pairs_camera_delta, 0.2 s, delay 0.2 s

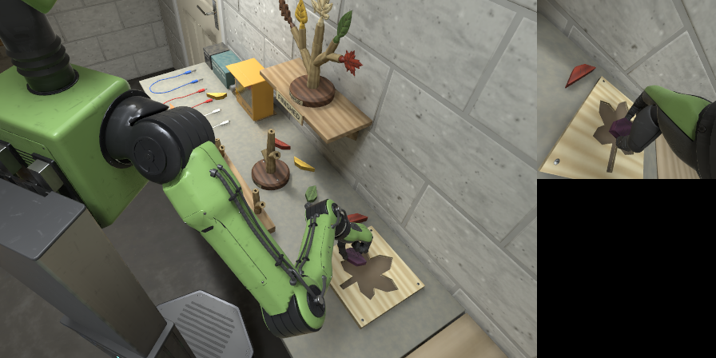R 242 211 981, 9 81 58, 94 -27 23, 20, tips 14 22 124, 15 70 125, 6 45 63, -10 43 55. Base. Camera 986, 0 -64 -77

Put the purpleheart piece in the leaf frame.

position x=+0 y=+3 z=+2 rotation rx=+1.0 ry=+0.3 rz=+0.4 grip=-15 thumb thumb_x=+1 thumb_y=+12 thumb_z=-2 index index_x=+2 index_y=-12 index_z=-3 middle middle_x=+0 middle_y=+0 middle_z=+0 ring ring_x=+0 ring_y=+0 ring_z=+0 | base forward=+0 left=+0 turn_left=+0.0
